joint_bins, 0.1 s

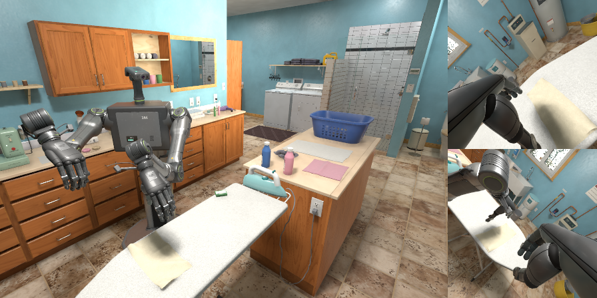R joints 79 11 61 44 -103 -29, 804 -45 1199, 5 -2 -100, 47 88 1, 26, tips 18 33 148, 25 78 149, 5 78 149, -15 78 145, -33 81 130. L joints 58 5 84 -21 -114 34, 787 216 1057, -4 7 -100, -81 -58 0, 114, tips 18 11 148, 25 -122 149, 5 -122 149, -15 -122 145, -32 -117 125. Torso joints 736. Camera 1574 434 1611, -93 6 -36, 7 100 -1

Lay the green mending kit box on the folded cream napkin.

128 128 129 128 128 128 59 128 128 128 128 128 128 128 128 128 128 128 128 128 128 128 128 128 128 128 128 128 254 128 128 128 128 128 128 128 128 128 128 128 128 128 128 128 135
